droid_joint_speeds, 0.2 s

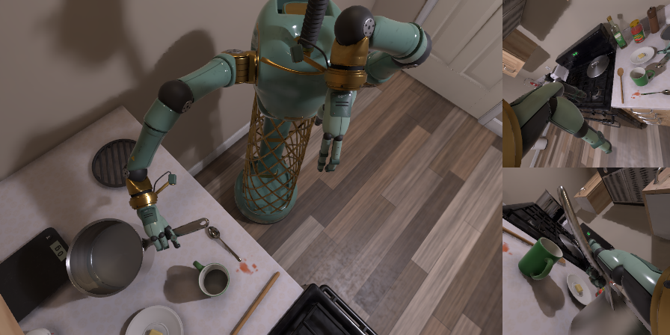R joints 121 30 -25 75 -78 56 49, 526 -355 134, 45 18 -87, 83 28 49, 0, tips 48 86 62, 18 37 65, 5 33 61. L joints 146 1 87 58 108 98 -122, 386 -20 419, 0 0 -100, -100 0 0, 81, tips 13 10 103, 18 -89 104, 3 -89 105. Torso joints 779. Camera 662 -174 875, -44 4 -90, 0 100 5

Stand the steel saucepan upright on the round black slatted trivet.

[0.11, -0.08, -0.11, 0.00, -0.14, -0.03, 0.18, 1.00, 0.000, 0.000, 0.000, 0.000, 0.000, 0.000, 0.001, -0.004, -0.006, -0.01, -0.02, 0.00, -0.02, 0.00, 0.00, -0.01, 0.00, 0.000, 0.000, 0.000, 0.000, 0.000, 0.000, 0.000, 0.000, 0.000, 0.000]
